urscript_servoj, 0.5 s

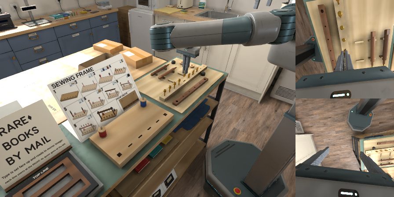R joints 113 56 -79 124 -62 107 -107, 437 -280 430, 0 0 -100, 0 100 0, 128. L joints 82 60 -98 127 78 -80 -5, 467 298 112, 1 -1 -100, 96 29 0, 4. Torso joints 815. Base. Camera -259 1015 679, 67 -41 -62, -53 -85 -2
servoj([1.9662, 0.9736, -1.3766, 2.1595, -1.0802, 1.8633, -1.8599]) # right
rq_move(0) # right
servoj([1.4328, 1.0521, -1.7041, 2.2187, 1.3540, -1.4011, -0.0926]) # left
rq_move(247) # left
set_torso([0.815])
set_base([0.000, 0.000, 0.0000])

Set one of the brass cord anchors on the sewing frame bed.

servoj([1.9650, 0.9736, -1.3771, 2.1580, -1.0818, 1.8632, -1.8618]) # right
servoj([1.4744, 1.3877, -1.7094, 2.2886, 1.4026, -1.3996, -0.3658]) # left
rq_move(255) # left
set_base([0.000, 0.000, -0.0003])
